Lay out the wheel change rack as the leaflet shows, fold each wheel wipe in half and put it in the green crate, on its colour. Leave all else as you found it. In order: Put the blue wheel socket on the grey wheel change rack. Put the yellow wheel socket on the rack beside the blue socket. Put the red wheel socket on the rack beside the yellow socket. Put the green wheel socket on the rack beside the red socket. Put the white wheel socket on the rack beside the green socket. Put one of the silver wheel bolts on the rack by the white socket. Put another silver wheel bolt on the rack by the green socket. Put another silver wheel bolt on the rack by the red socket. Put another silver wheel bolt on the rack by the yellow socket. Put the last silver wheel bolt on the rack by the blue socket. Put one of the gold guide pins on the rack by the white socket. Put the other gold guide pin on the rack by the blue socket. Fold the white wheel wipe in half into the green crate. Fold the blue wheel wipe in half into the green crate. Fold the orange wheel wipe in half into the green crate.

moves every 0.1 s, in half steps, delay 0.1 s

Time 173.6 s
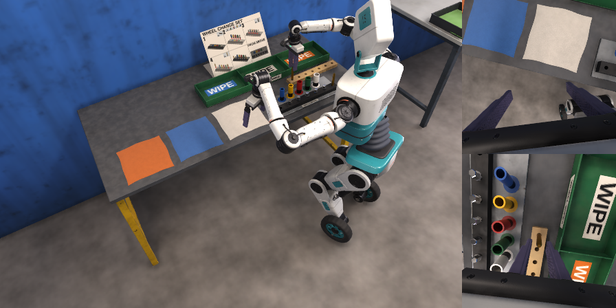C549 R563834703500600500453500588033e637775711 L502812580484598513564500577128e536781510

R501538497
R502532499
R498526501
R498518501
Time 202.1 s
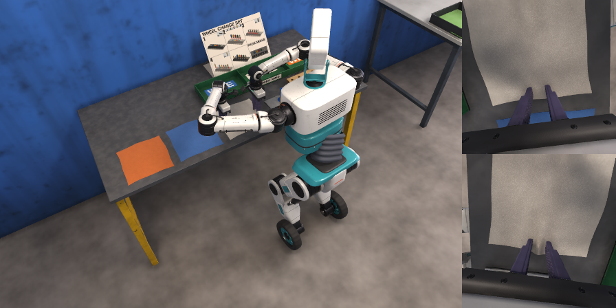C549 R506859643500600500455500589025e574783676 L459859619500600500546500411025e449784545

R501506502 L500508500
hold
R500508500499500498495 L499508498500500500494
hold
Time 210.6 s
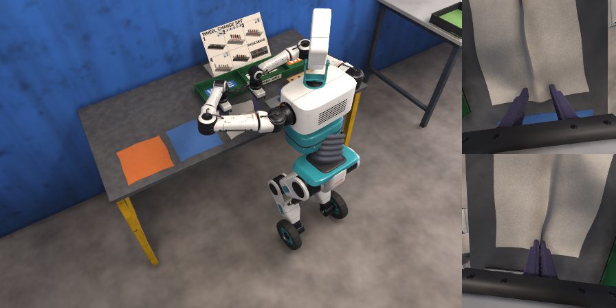C549 R506859643499600500455499589002e574783676 L461858619500600499545499411050e449784546

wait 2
L498502501
L498506501
L500508500
L500508500
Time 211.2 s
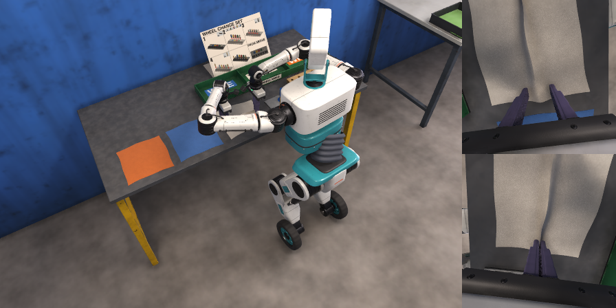C549 R506859643499600500455499589002e574783676 L461859619500600499545499411050e449785546

L500510500
hold
hold
hold
L500508500
hold
hold
hold
L500508500499500498495
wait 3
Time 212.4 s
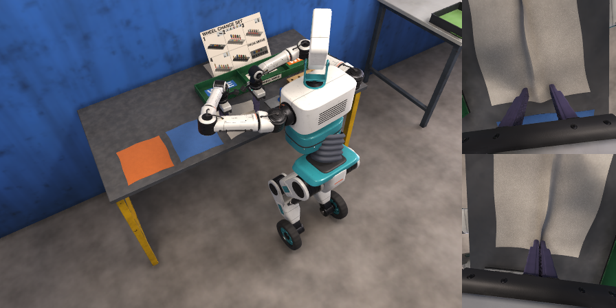C549 R506859643499600500455499589002e574783676 L461859619500600500545500411050e449785546

hold
hold
L501508497500500500494
hold
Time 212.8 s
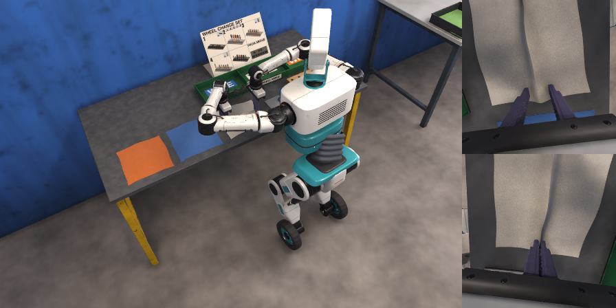C549 R506859643499600500455499589002e574783676 L461859620500600500545500411040e449785546

L501510497
hold
L501508497497500499495
hold
hold
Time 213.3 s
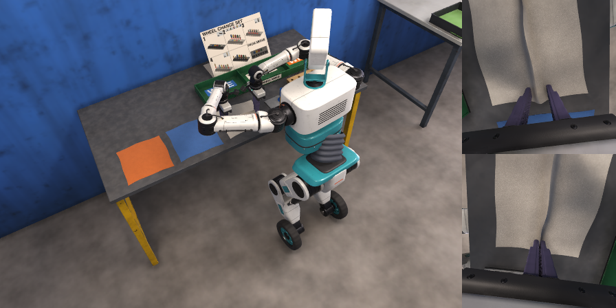C549 R506859643499600500455499589002e574783676 L461859619500600500545500411036e449785546

hold
L502510499499500498494
hold
L501508497
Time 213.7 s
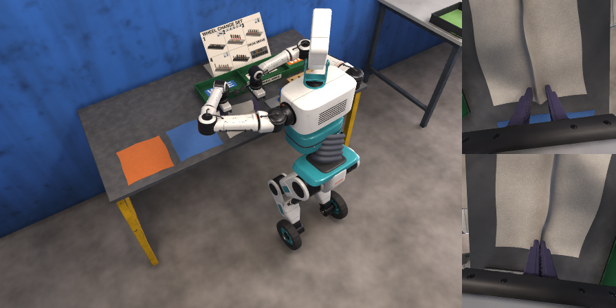C549 R506859643499600500455499589002e574783676 L461859620500600500545500411030e449785546

hold
L501510497500500500494
hold
L501508497
hold
R498500501500500500500 L498502501500500500500
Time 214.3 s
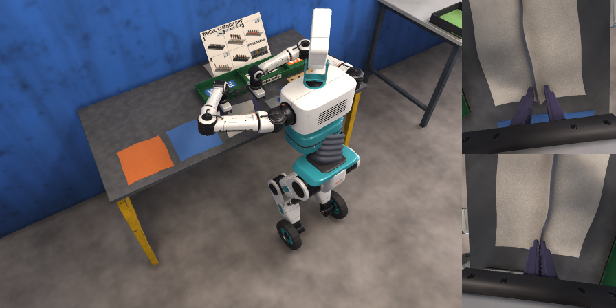C549 R506859643499600500455499589002e574783676 L461859619499600500545500411025e449785546

hold
R500502500 L500502500
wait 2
L500502500500500500495
L500504500
L500506500
hold
L500508500
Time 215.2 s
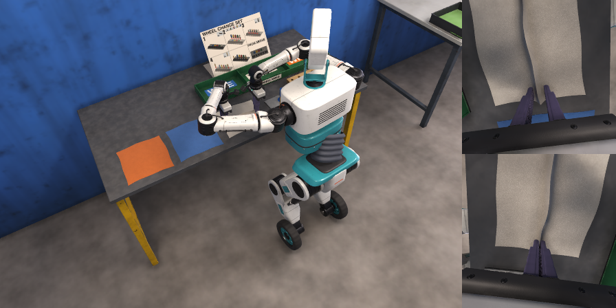C549 R506859643499600500455499589002e574783676 L461859620499600500545500411024e449785546

hold
L500508500500500500495
hold
L498506501500500500494
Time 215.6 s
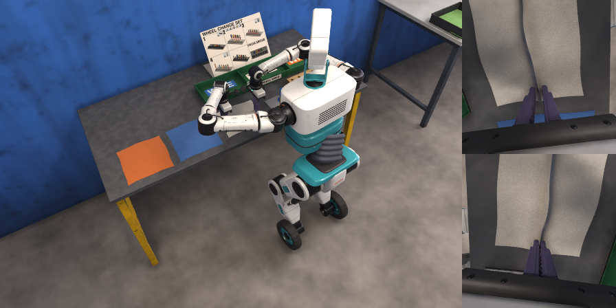C549 R506859643499600500455499589002e574783676 L461859620499600500545500411016e449785546

hold
L500508500500500500497
hold
L499506498500500500495
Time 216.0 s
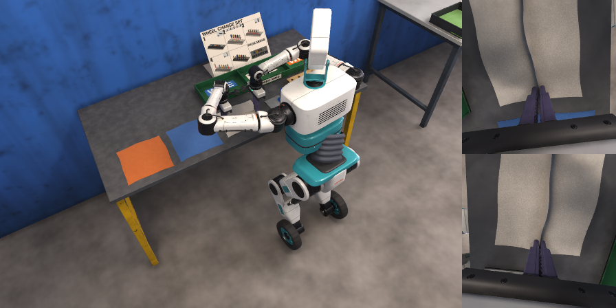C549 R506859643499600500455499589002e574783676 L461859620499600500545501411006e449785546

hold
L501508497
hold
L501508497499500498500
hold
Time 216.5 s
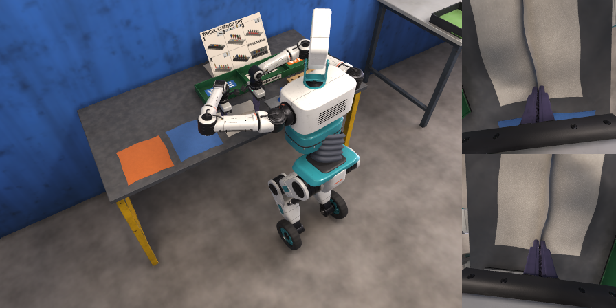C549 R506859643499600500455499589002e574783676 L460859620499600501545501411003e449785546

hold
R500494500 L501500497
R499486498 L501492497
R499476498 L500480500
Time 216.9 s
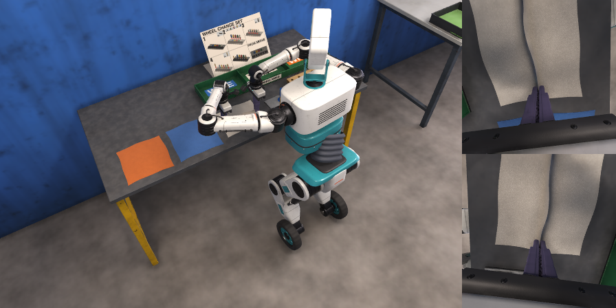C549 R506858643499600500455499589002e574783676 L461858620500600500545500411003e449785546

R500470500 L501470502
R501468502 L500466500
R498466501499500498500 L500464500
R498464501 L500462500
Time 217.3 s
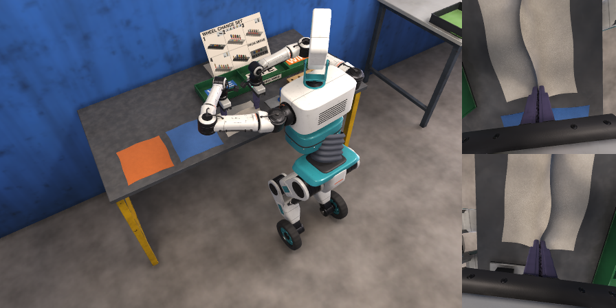C549 R506851643499600500455499589002e574780676 L461852620500600500545500411003e449783545

R498464501 L501464502
R498464501 L499462503
R500464500 L499462503
R500464500502500499500 L498462501
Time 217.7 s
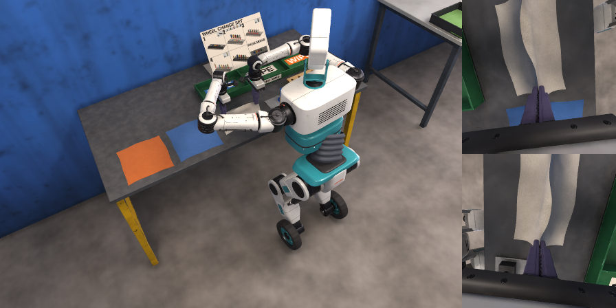C549 R506843643500600500455500589002e574776675 L461843620500600500545500411003e449781546

R498464501 L498462501
R496462502502500499500 L497462504
R498462505503498501500 L496462506503500501500
R497460508506498504500 L496460509505500502500
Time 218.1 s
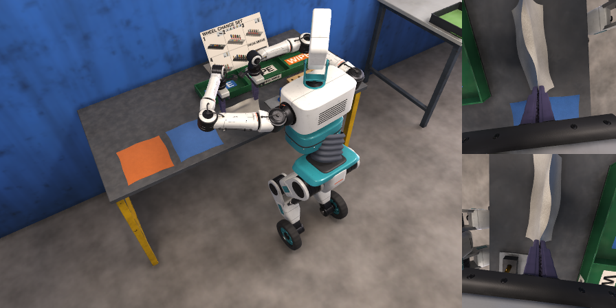C549 R505834644500600501455499589002e574772673 L460835621500600501545501411003e449779547

R496460511508500503500 L494460510506500504500e504482498
R494460514508500503500 L494460514507500505500
R491460518509500504500 L493460517510500506500
R489460522513500507500 L489460519512500505500
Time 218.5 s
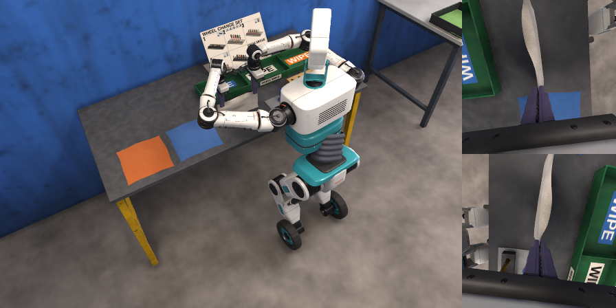C549 R504825646497600507455493589002e575767671 L459826623497600506545507411003e450775547

R488462520513500507500 L489460519512500505500
R488466517512500505500 L491464518512500505500
R490470516511500504500 L493470517512500505500
R493476513509500504500 L494476514509500504500
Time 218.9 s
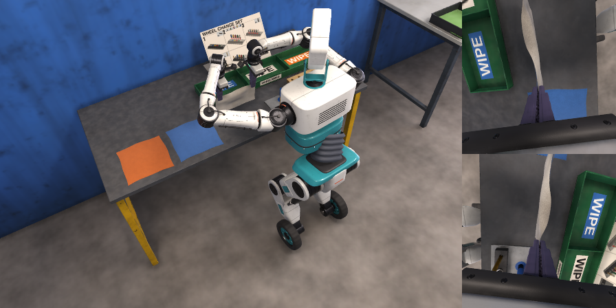C549 R502817651493599515455483588002e575761669 L457817627493599515545516412003e451773547

R497484508 L496484509506500504500
R500492504
hold
L500500500
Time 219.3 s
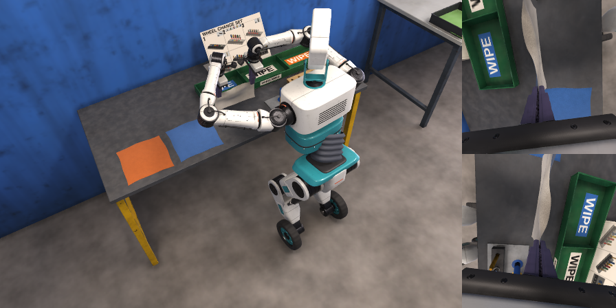C549 R501814652491598518455480587002e576759668 L456814629491598518545521413003e451773546

hold
hold
hold
hold
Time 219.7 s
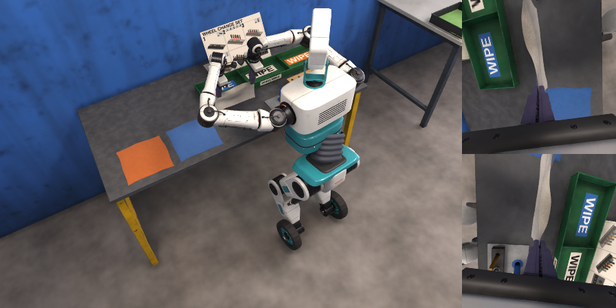C549 R501814652491598518455480587002e576759668 L456814629491598518545521413003e451773546

hold
hold
hold
hold
